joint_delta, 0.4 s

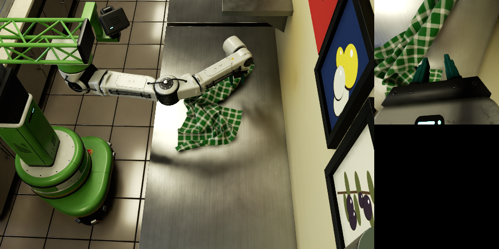R joints 18 92 -85 52 -93 89 -64, 977 134 1006, 11 3 -99, 98 13 12, 38. Torso joints 382. Camera 871 -966 2339, -7 54 -84, 100 6 -5

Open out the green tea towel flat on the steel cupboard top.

R580486506516502550246500 T503
